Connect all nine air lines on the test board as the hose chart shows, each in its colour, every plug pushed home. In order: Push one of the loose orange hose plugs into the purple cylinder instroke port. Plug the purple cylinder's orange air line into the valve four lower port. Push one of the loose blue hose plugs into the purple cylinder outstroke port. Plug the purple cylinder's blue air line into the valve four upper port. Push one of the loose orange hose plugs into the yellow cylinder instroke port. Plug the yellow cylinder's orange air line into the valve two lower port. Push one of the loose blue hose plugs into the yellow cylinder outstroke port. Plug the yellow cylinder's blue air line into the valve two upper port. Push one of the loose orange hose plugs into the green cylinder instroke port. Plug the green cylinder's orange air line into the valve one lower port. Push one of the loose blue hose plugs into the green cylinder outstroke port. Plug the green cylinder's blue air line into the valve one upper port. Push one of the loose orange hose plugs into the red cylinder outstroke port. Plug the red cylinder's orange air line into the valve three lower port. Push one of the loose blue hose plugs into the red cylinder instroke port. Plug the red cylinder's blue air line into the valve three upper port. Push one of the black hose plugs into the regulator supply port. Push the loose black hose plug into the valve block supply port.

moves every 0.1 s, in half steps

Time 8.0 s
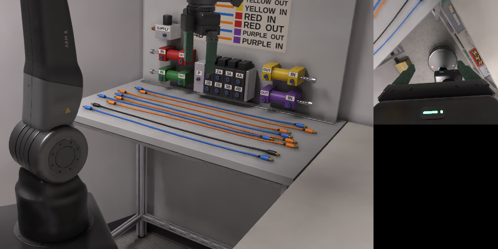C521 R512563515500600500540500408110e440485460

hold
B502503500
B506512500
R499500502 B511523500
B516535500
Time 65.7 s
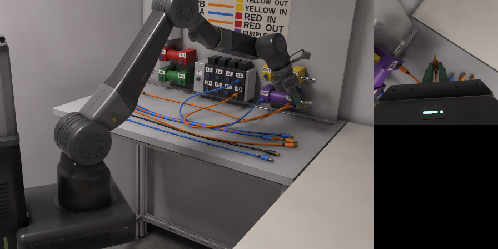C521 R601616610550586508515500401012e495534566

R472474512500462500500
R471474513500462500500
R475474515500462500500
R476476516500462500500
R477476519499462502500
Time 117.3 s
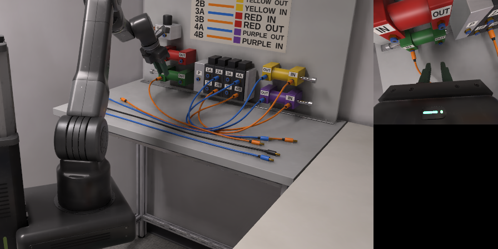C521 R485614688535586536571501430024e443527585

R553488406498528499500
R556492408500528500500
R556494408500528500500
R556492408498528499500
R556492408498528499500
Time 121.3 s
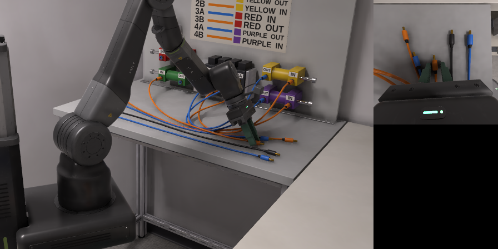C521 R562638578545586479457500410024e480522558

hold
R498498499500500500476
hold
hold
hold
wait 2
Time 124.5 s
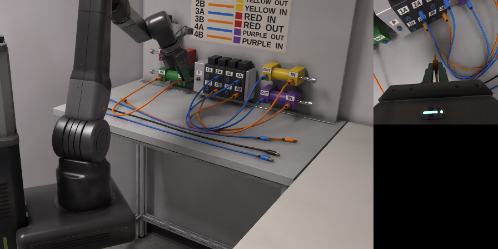C521 R507606647540587530560500420012e447512555

R540496593502472501500
R541512589502472501500
R541536577501472498500
R535556567501472498500
R531568550503474499500
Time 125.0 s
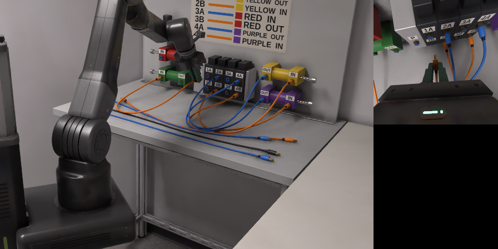C521 R518615670531587539579500438012e456522574

R523568536502478501500
R516552524500486500500
R510532515500494500500
R504512505
R501502498
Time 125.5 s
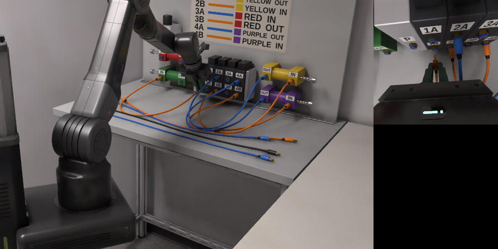C521 R521626675527587542584500446012e462529583

hold
hold
R500500500
R502500504
R503500506
R503500506
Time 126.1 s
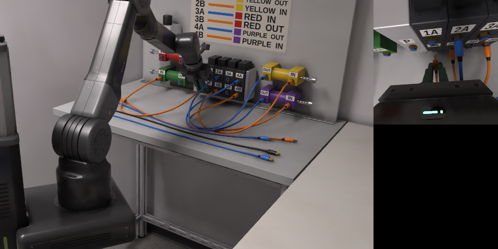C521 R522626676527587542584500446012e462529584

R505498507501498498500
R505498507
R505498507
R505496507
R506496510
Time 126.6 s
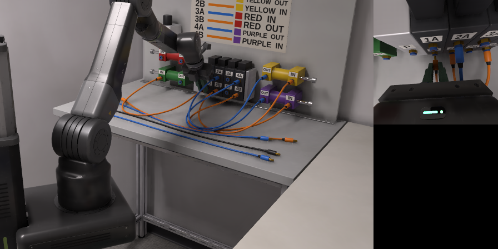C521 R523626678527587542584500446012e463531585

R506498510502500501500
R506498510
R506498510
R506498513
R507500516
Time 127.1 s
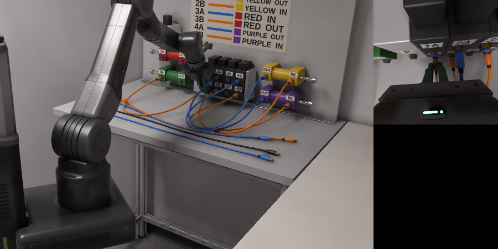C521 R525626680527587541584500446012e464533587

R508500514
hold
hold
R501500505
R499500502504500498515
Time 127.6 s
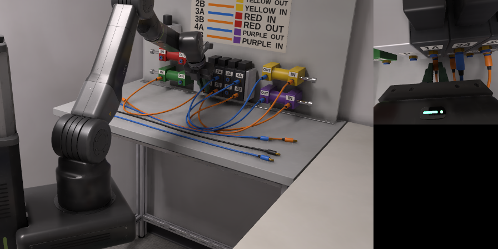C521 R525626680527587542584500446012e464533587

R497500501503500499512
hold
hold
hold
hold
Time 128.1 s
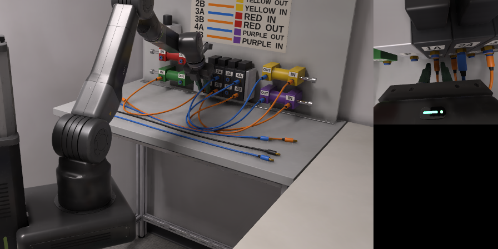C521 R525626681527587542584500446024e464533587

R499494495
R493484491501498498500
R486472487501494498500
R468454479500488500500
R449442472499480502500
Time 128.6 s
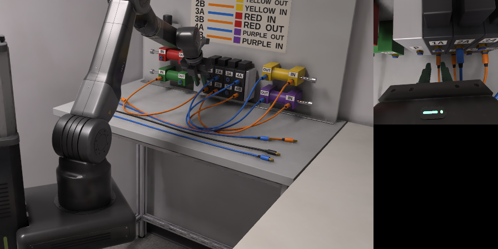C521 R520619678524586544587500451024e462529583

R430436473500470500500
R418444478500466500500
R411454482500464500500
R404462486500462500500
R399470490500462500500
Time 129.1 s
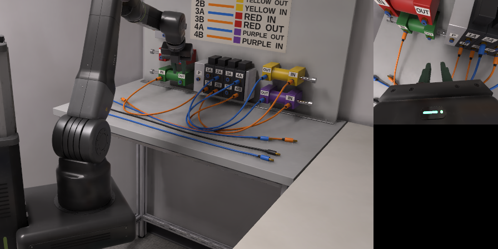C521 R496606673509586550598500482024e453519569

R397474493499462502500
R396480495499462502500
R396482499500464500500
R394486503500464500500
R395492506499462502500
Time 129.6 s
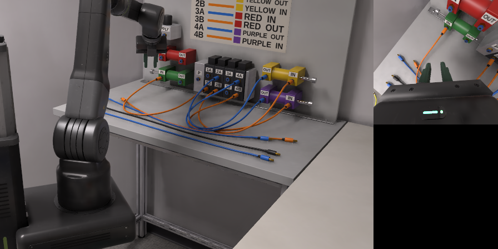C521 R468602673492586550599499517024e445515563

R396498507499462502500
R397504509502462501500
R398512512502462501500
R400522516499464502500
R405536516499464502500
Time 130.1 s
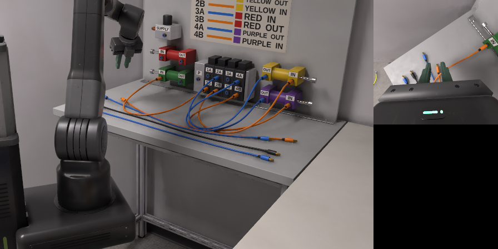C521 R440606677475587543587500550024e439517567

R412546516500462500500
R428556516500466500500
R445562514500472500500
R467552509502480501500
R485534503502488501500
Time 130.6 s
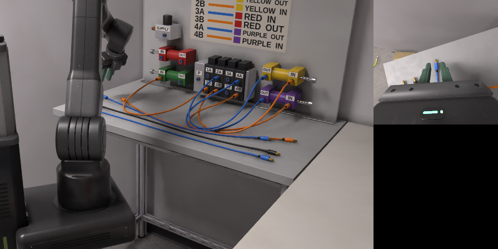C521 R425620681465587536571500571024e435523578

R497516498
hold
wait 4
R503500499
hold
hold
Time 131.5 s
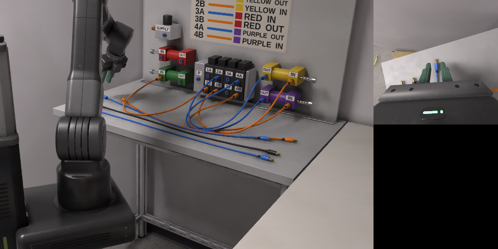C521 R425622681464586536570500571024e435524580

hold
R501516498
R501536498
R501552498499502502500
R502554497
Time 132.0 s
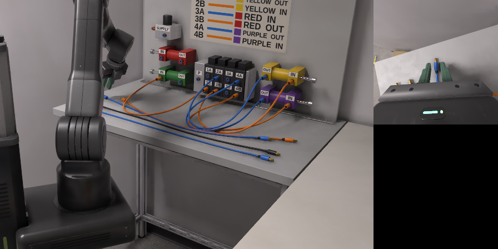C521 R425631681464586535571500571024e435526583

R501546498
R501530498
R499518497
R499510497
R500506496
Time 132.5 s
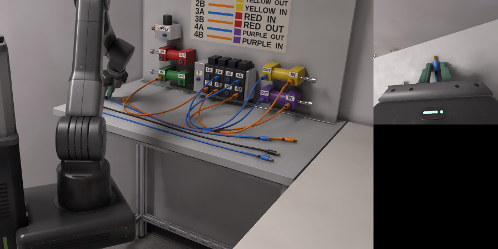C521 R425638681464586535571500571024e435529587

hold
R501500498
R501500498500500500476
hold
hold
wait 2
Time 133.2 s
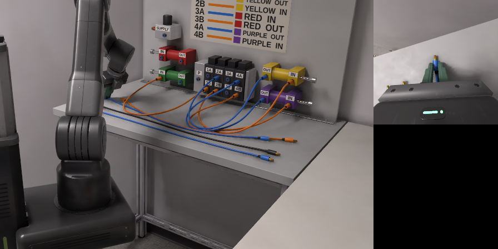C521 R425638681464586535571500571012e435529587

hold
R501496498
R501486498500502500500
R505470499500506500500
R513454498501514498500
R523444497501522498500
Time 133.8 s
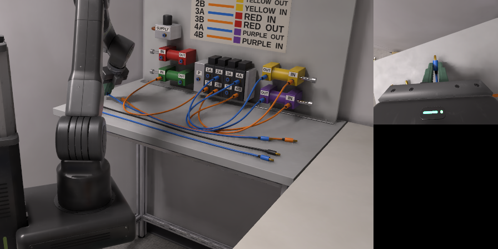C521 R427632681466586537574500567012e435526584

R537444496500530500500
R550452497500536500500
R559464495500536500500
R563474495500536500500
R569484494500536500500
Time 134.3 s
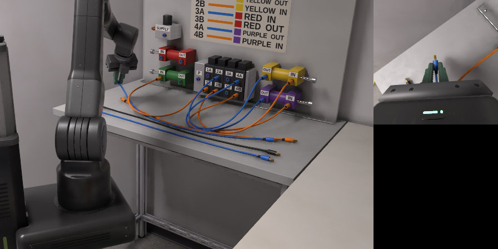C521 R440621680479586546591500540012e438521575

R569490494501536498500
R569496494501538498500
R569498497500538500500
R571502498500536500500
R573504499500536500500
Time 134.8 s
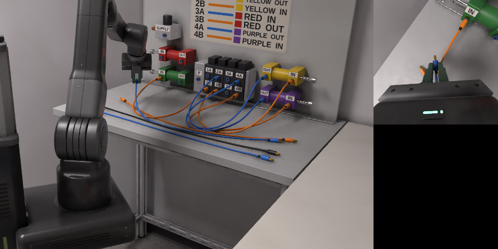C521 R459620679496586550600501507012e441520574

R571506502501536498500
R570508506501536498500
R567508509500536500500
R567508512500536500500
R565508515501538498500
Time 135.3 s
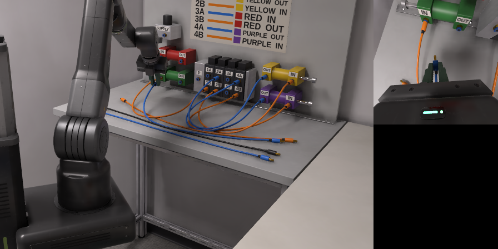C521 R478623682513587548596501473012e445523579

R564508521501536498500
R561508531500532500500
R552506538500528500500
R538502534501520498500
R525500524501510498500
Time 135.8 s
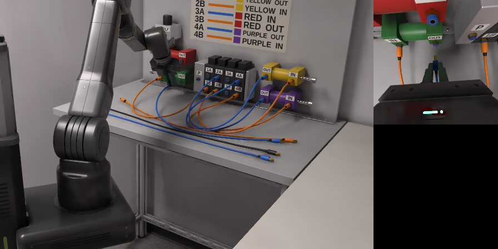C521 R493625690526587543585500448012e449531589

R512498512
hold
hold
hold
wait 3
R498498496
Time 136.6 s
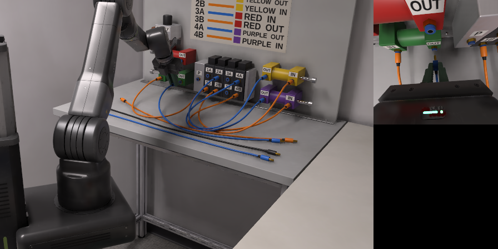C521 R494625692527586543585500447012e450532590

hold
hold
hold
R502498501
R504498505
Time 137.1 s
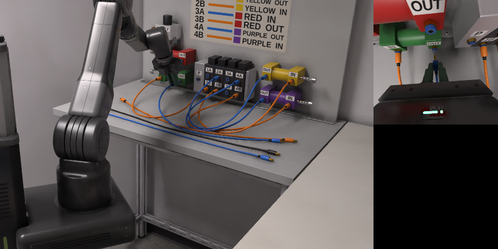C521 R494625692527586543585500447012e450532590

R506500506
R508500507
R508500507
R506498506
R505498507
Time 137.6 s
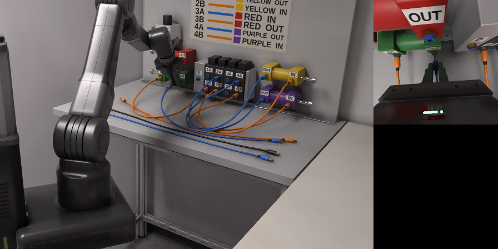C521 R496625695527586543585500447012e451534592

R505498507
R506498506
R508500507500502500500
R509500508
R511500509
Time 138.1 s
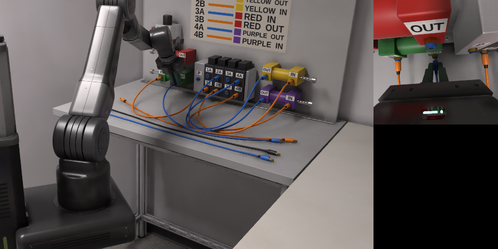C521 R497625697527587542584500446012e451535594

R511500509
R514500513
R515500514
R511500509
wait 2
R508500502
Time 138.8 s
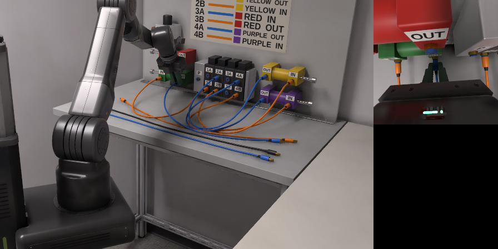C521 R498625698526587541584500446012e452537595

R504500498503500499515
R504500498503500499512
R504500498
hold
hold
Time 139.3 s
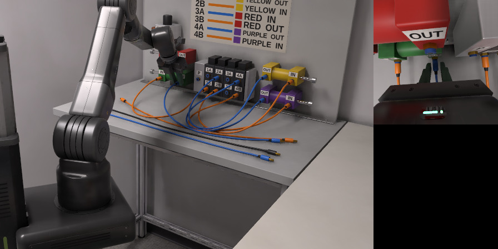C521 R498625698526587542584500446027e452536595

hold
R499496495
R497484489500502500500
R497470477500504500500
R503454455501508498500
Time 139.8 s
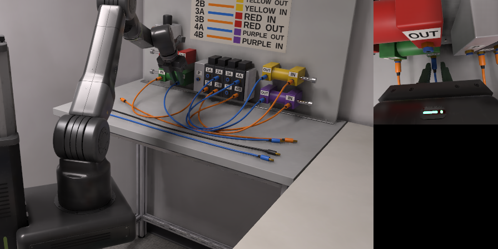C521 R498623696527587542584500445024e452534592

R512444435501512498500
R529450419500516500500
R545462411500520500500
R556472405500522500500
R558476404500522500500
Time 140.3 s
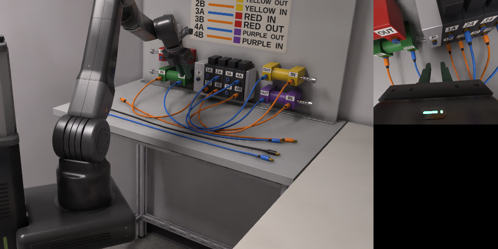C521 R507611674534586538574500433024e452523576

R560482405499520502500
R562486406499520502500
R564488407498522499500
R564488407498522499500
R565488408498522499500
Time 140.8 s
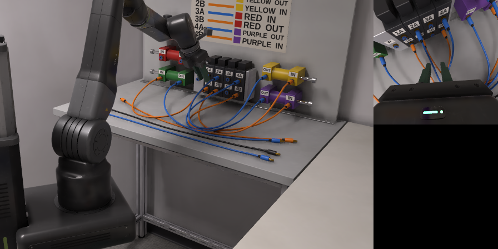C521 R525608650540587530559500420024e455516563

R566490407500522500500
R568492408500520500500
R568494408500520500500
R568496408498522499500
R566500407498522499500
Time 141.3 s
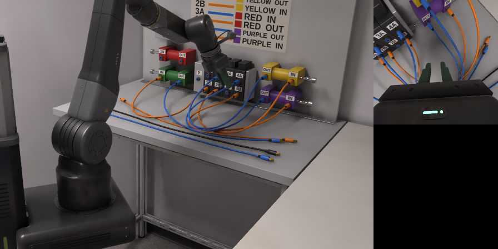C521 R543606625545587522542501409024e459514554

R568500408500522500500
R570502409500522500500
R569508410498522499500
R568512412499522497500
R570520416501520498500
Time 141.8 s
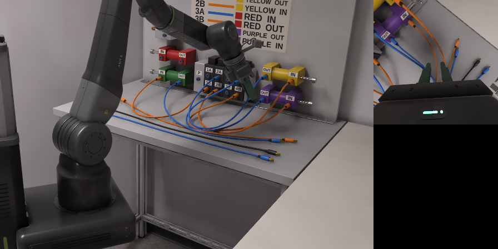C521 R562608601549587512523501403024e466514549

R569532422500520500500
R563546432498520499500
R552552447498518499500
R535546465498512499500
R521532480500506500500
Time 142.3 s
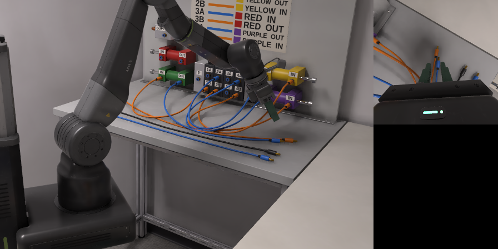C521 R578620584550587504507500400024e478519550

R508516491501504498500
hold
hold
hold
hold
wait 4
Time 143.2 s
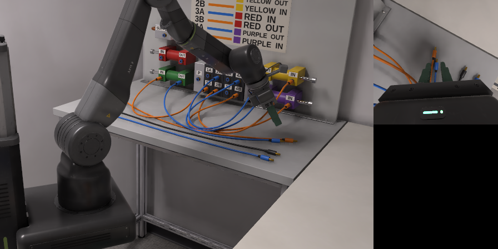C521 R579622583550586503506500400024e480520551

R498508499500506500500
R498520499500512500500
R499530497500518500500
R499536495500522500500
R498540496500516500500
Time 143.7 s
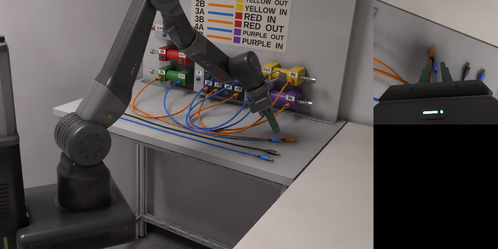C521 R579630583550587496492500400024e483522554

R499540497500508500500
R499530497
R499522495
R496510486
R496502479
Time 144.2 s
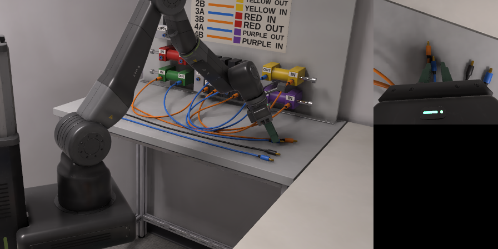C521 R579636581550587495490500401024e487525556

R497502485
R500506493
R499508497
R498506499
R498508499
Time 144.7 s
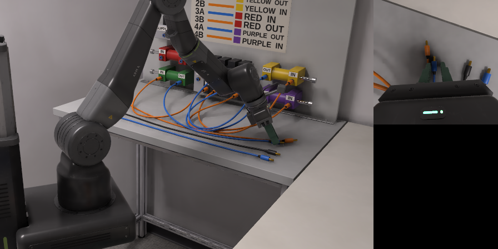C521 R579637580550586495490501401024e487525556

hold
hold
hold
R498498499
R498490499499500502496
R499490495
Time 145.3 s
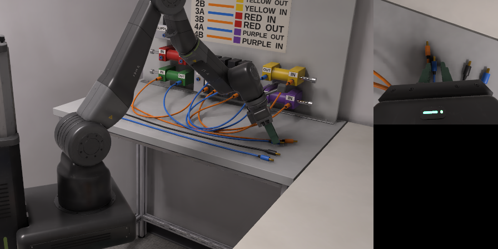C521 R579636580550587495490501401024e487524555

R499494490
R498498487
R500498488
R500498493
hold
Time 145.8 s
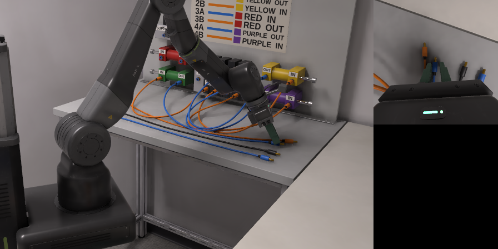C521 R579636578550587495490501401020e487524554

hold
R494504499498512499500
R489510498498520499500
R493512500500514500500
R497510501
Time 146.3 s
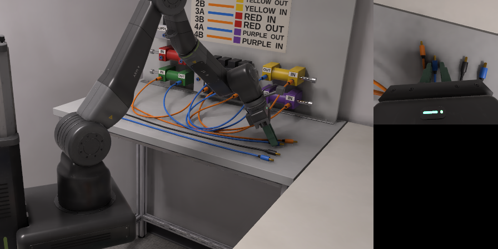C521 R578638578549587490480500402020e487525556

R497506501
hold
hold
R498502499500500500480
hold
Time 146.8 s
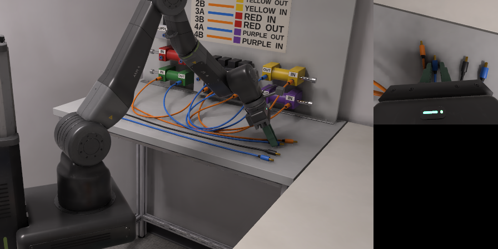C521 R578638578550586490480500402020e488525556

hold
hold
hold
hold
R498500499
R497488498
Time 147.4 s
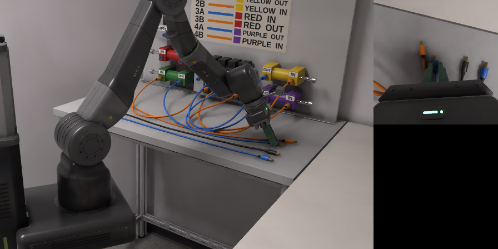C521 R578638578549586490480500402012e488525556

R489472498500496500500
R473450495500492500500
R453436493500486500500
R429440491500482500500
R412454492500478500500
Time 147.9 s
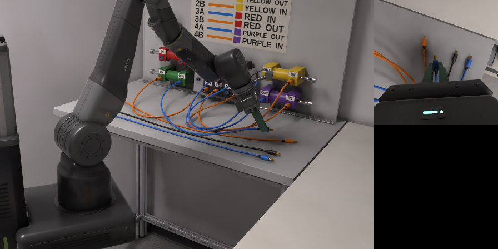C521 R565625576551586496492500400012e475517549

R402466493500476500500
R398474496499478502500
R394480503501478503500
R394482510501476503500
R397482518500476500500
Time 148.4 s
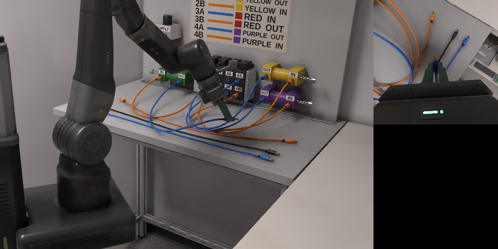C521 R538618577550586507514500401012e452509536

R400480525500478500500
R403476536501478503500
R409474549501476503500
R420474562501476503500
R432478572501476503500
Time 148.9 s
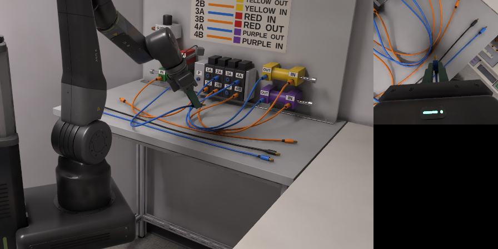C521 R513611590547586517535500406012e439507523

R448482585500476500500
R459484597500476500500
R475486606501476503500
R486490610502476501500
R500494611502476501500
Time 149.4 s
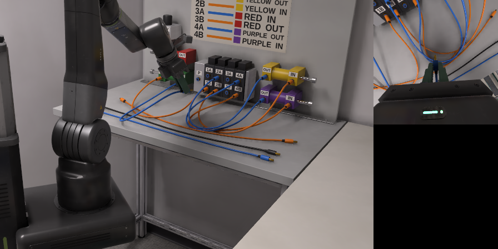C521 R505608617542586527555500416012e442507532

R510496610502476501500
R517500610502476501500
R521502607500476500500
R524504605500478500500
R528504602503478499500
